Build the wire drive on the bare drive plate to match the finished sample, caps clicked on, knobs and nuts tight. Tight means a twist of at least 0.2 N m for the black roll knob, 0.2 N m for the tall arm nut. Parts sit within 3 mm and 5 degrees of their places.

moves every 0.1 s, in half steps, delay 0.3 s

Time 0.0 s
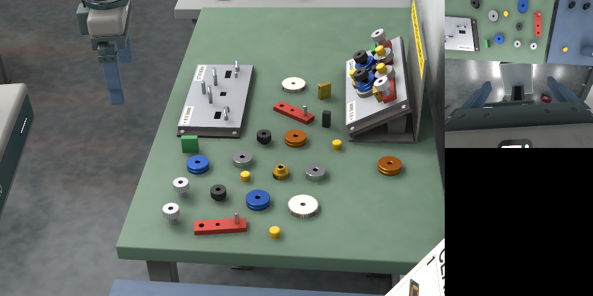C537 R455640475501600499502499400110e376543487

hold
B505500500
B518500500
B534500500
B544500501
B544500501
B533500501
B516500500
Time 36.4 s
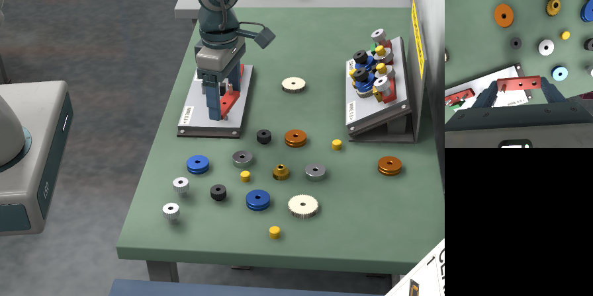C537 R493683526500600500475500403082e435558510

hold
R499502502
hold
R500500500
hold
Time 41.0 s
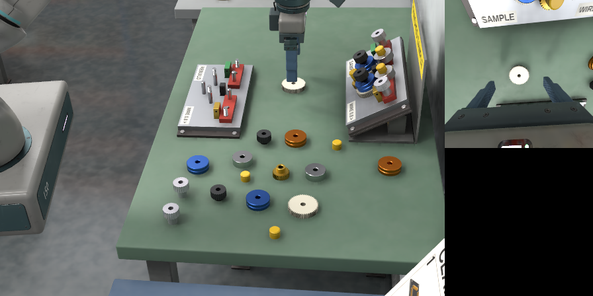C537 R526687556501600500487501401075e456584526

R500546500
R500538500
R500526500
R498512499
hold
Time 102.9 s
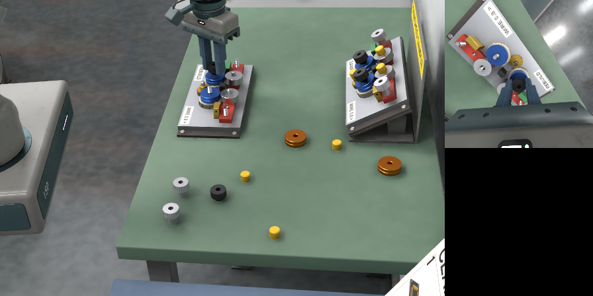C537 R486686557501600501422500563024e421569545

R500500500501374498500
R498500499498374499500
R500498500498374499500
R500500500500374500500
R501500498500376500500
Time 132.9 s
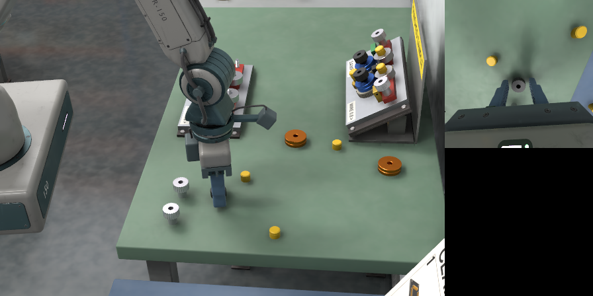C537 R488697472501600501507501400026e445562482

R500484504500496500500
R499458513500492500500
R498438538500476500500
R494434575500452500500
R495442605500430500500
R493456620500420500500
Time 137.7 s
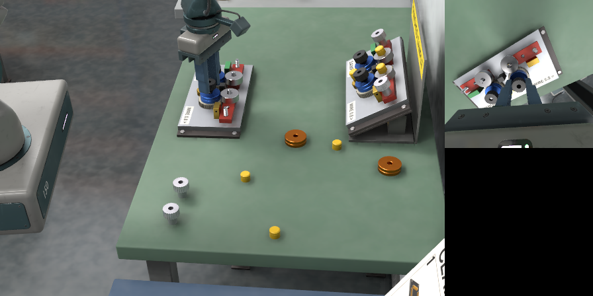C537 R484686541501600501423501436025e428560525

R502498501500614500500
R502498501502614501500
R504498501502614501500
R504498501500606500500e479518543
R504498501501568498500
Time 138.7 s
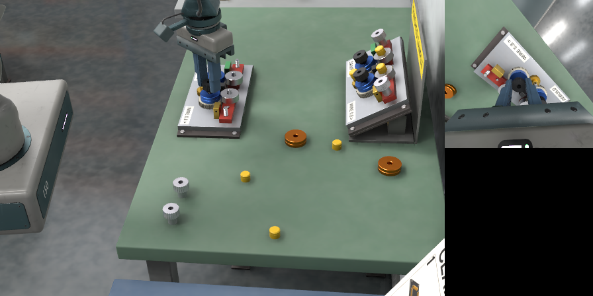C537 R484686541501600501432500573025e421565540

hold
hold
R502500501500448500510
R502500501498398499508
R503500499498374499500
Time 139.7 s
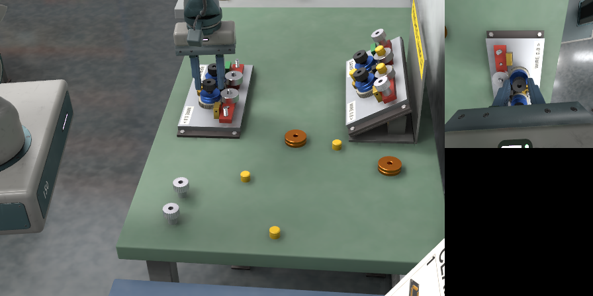C537 R484686541501600501404501472033e426561530

R500500500498374499500
R500500500500376500500
R500500500500376500500
R500500500500374500500
R498500499500374500500
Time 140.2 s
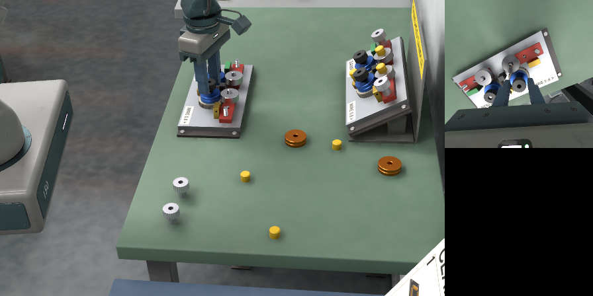C537 R484686541501600501471501404033e431559521

R500500500500376500500
R500500500498376499500
R500500500498376499500
R498500499500374500500
R499500497500374500500
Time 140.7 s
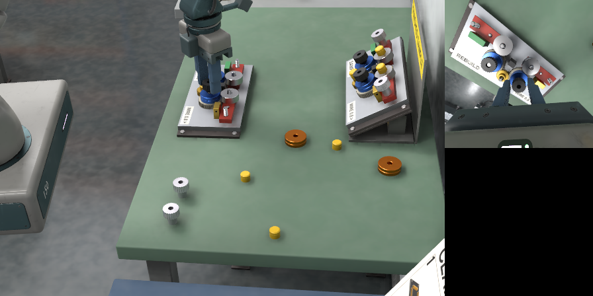C537 R484686541501600501573500432033e436559512

R500500500500376500500
R500500500500376500500e516506472
R500500500500376500500
R498500499498374499500
R500500500500374500500
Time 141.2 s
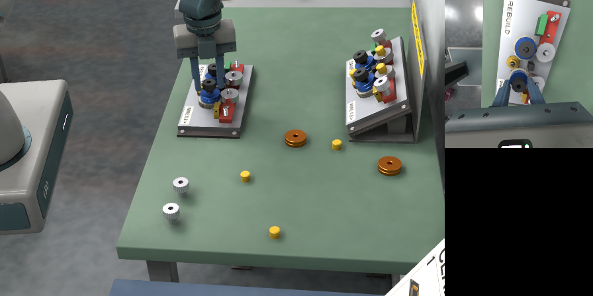C537 R484686541501600501594499535033e441560503

R500500500500376500500
R500500500500376500500
R500500500501384498500
R500500500500424500500
R500500500500470500500
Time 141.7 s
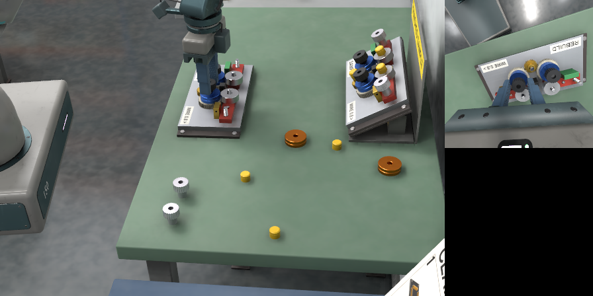C537 R484686541501600500500500600033e446563494

hold
hold
R499500497500550500481
R499500497502598501500
R500500500500624500500
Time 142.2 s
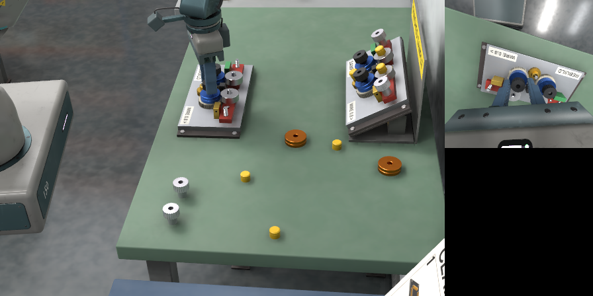C537 R484686541501600501477500597033e448564491

R500500500500626500500
R500500500500626500500
R500500500502626501500
R500500500502624501500
R500500500500624500500
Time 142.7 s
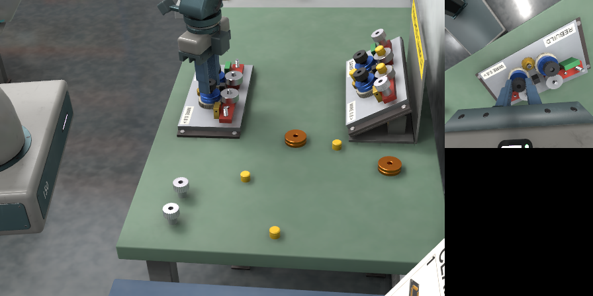C537 R484686541501600500569499572025e443561499

R500500500500626500500
R500500500500626500500
R500500500500624500500
R500500500502624501500
R500500500502626501500
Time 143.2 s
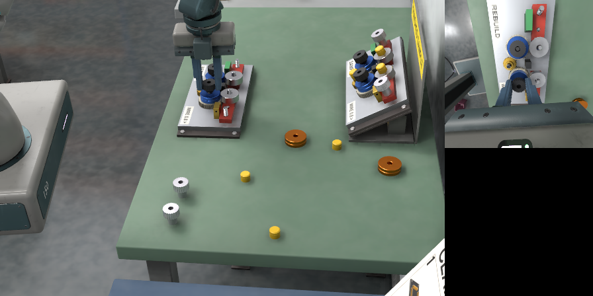C537 R484686541501600500592499460025e437559508

R500500500502626501500
R500500500502626501500
R502500501502624501500
R502500501502624501500
R502500501502626501500e479504541
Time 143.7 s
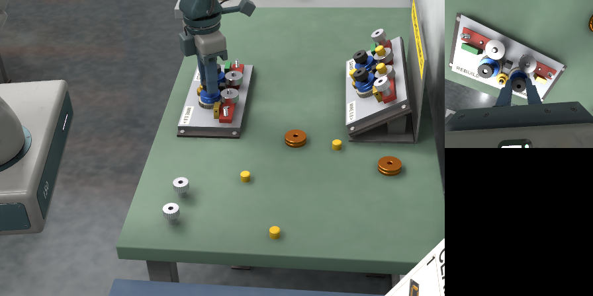C537 R484686541502600501516500401025e433559517

R502498501502626501500
R502498501502624501500
R502498501500624500500
R502498501500626500500
R502498501500626500500
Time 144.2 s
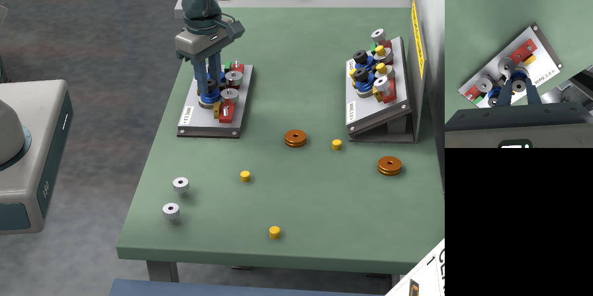C537 R484686541501600501413501451025e428560527

R502498501501624498500
R502498501501624498500
R503498499502616501500
R503498499502576501500
R503498499501530498500
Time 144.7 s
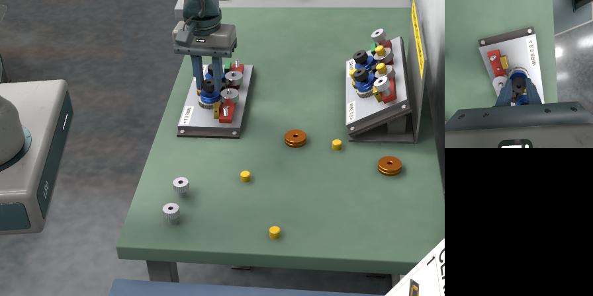C537 R484686541501600500417501555025e423564537

hold
R502498501500500500500
hold
hold
R500500500500500500500
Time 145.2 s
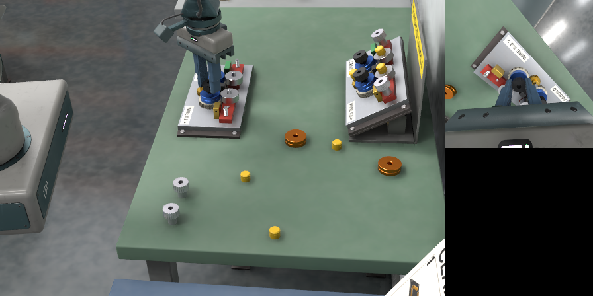C537 R484686541501600501432500574025e421565540

hold
hold
hold
R502500501500448500510
R503498499500398500508
R503498499501374498500
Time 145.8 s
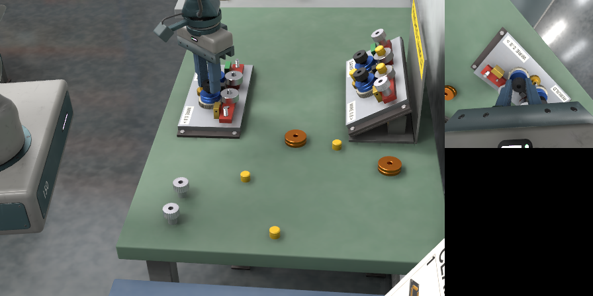C537 R484686541501600501433500574025e421565540

R500500500499374497500
R497500501498374499500
R498500499498374499500
R501500498500376500500
R499500497500376500500
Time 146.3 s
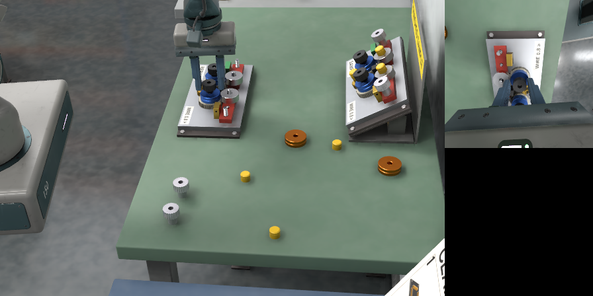C537 R484686541501600500401501483033e426561530

R500500500500374500500
R500500500500374500500
R500500500498376499500
R500500500498376499500
R498500499500376500500
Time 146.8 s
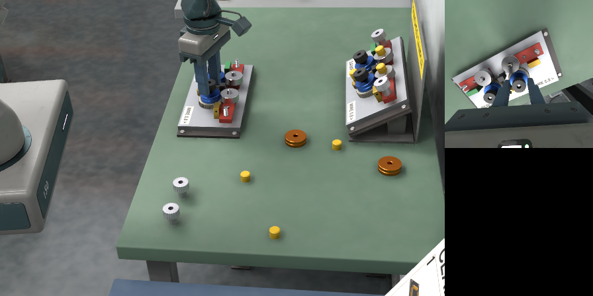C537 R484686541501600501482501402033e431559520

R500500500500376500500
R500500500500374500500
R499500502498374499500
R498500499498376499500
R498500499500376500500
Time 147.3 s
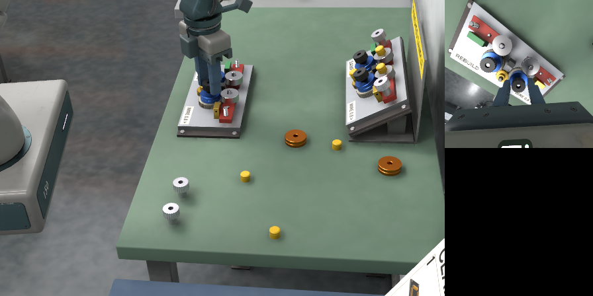C537 R484686541501600501573500432033e436559511

R501500498500376500500e517504468
R501500498500374500500
R499500502500374500500
R500500500500376500500
R500500500500376500500
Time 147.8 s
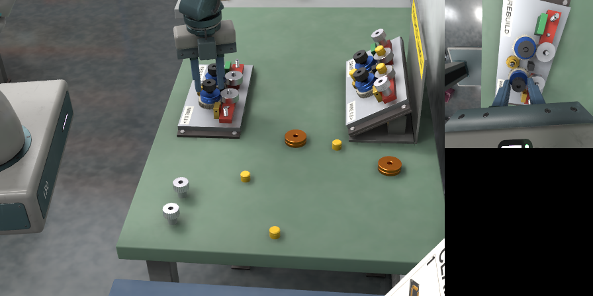C537 R484686541501600501594499535033e441560503

R500500500500374500500
R500500500500374500500
R500500500501384498500
R500500500501426498500
R498500499500470500500
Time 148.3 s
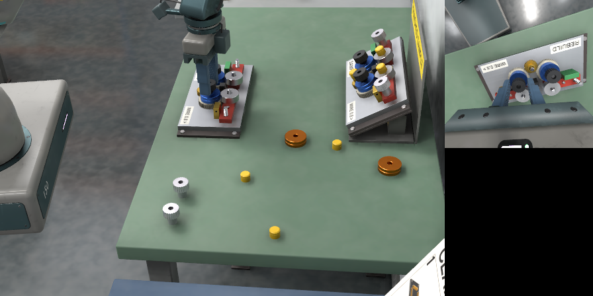C537 R484686541501600501511499599033e447563493

hold
R500500500
R500500500500508500481
R500500500500550500500
R500500500500594500500
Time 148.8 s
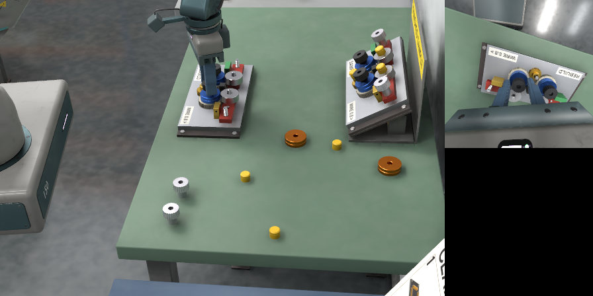C537 R484686541501600501478500597033e448565490

R500500500500620500500
R500500500500626500500
R500500500500626500500
R500500500500626500500
R500500500500626500500
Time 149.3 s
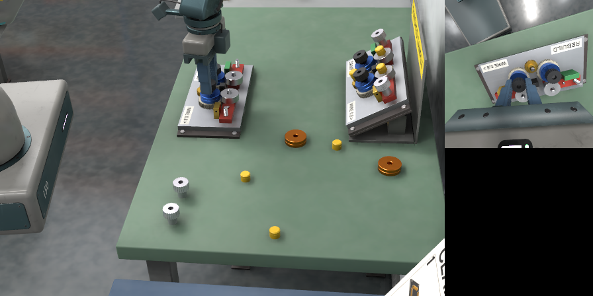C537 R484686541501600501561499579025e444562497

R500500500500624500500
R500500500500624500500
R500500500502626501500
R500500500502626501500
R500500500500624500500e477496541
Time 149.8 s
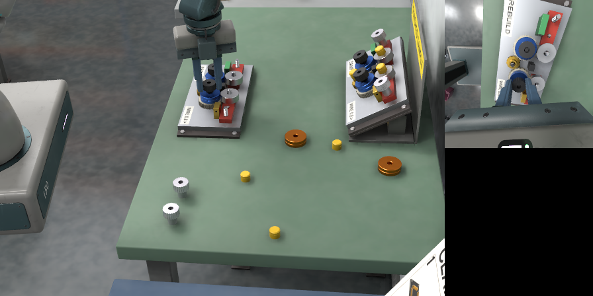C537 R484686541501600500600499492025e439560506

R500500500500624500500
R500500500500626500500
R500500500502626501500
R500500500502624501500
R500500500502624501500
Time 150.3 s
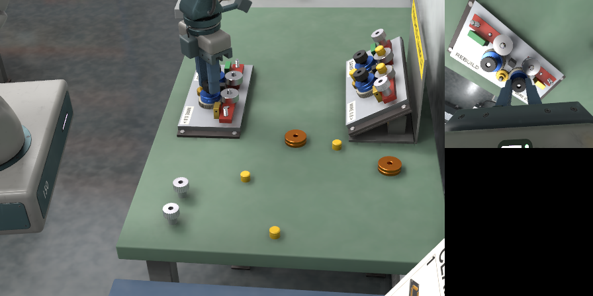C537 R484686541501600500537500407025e434559516

R500498500502626501500
R502498501502626501500
R502498501502624501500
R502498501500624500500
R502498501500626500500
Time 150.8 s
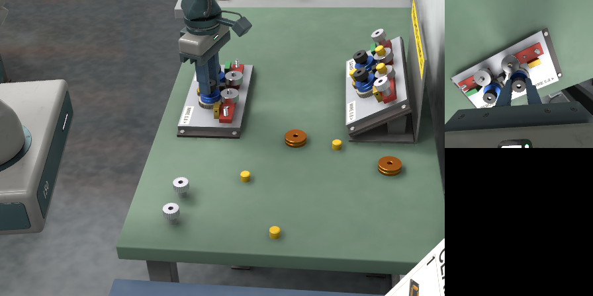C537 R484687541501600501434501425025e429560524

R502498501500626500500
R502498501501624498500
R502498501501624498500
R502498501502618501500
R502498501500576500500e484514530
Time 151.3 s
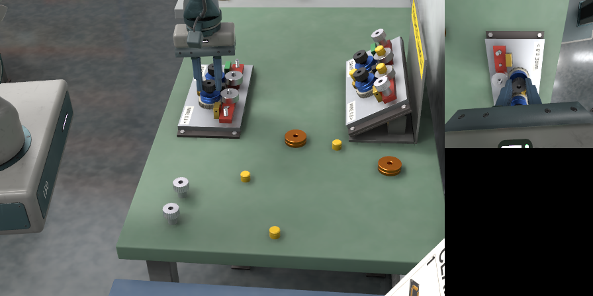C537 R484687541501600500403501526025e424563534

R504498501501530498500
hold
hold
R500500500500500500500
hold
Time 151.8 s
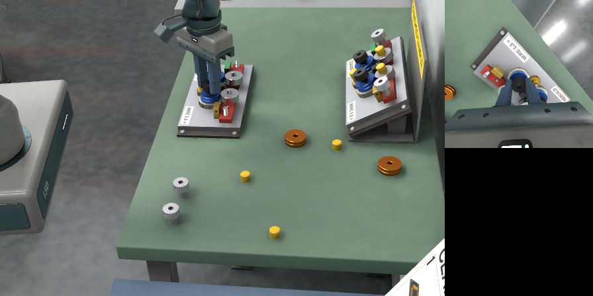C537 R484687541501600501432500574025e421565540

hold
hold
R502500501500448500510
R502498501500400500508
R502498501498374499500
R501500498499374497500
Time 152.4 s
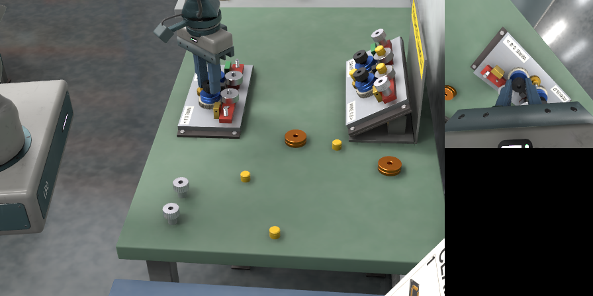C537 R484687541501600501418500557035e422565539

R500500500500374500500
R499500497500376500500
R500500500500376500500
R498500499500374500500
R500500500498374499500
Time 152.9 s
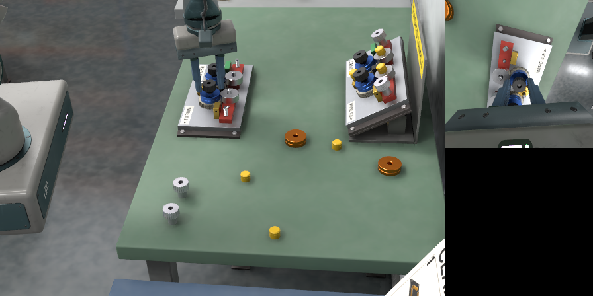C537 R484686541501600501408501462033e427561528

R500500500498376499500
R498500499500376500500
R500500500500374500500
R501500498500374500500
R500498500498376499500
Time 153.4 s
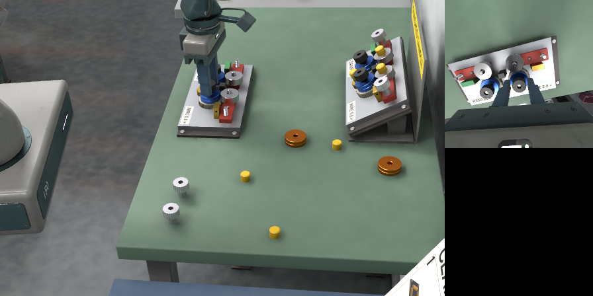C537 R484687541501600501504501400033e432559519

R500498500498376499500
R498500499500376500500
R498502499500376500500
R500500500500374500500
R500500500498374499500
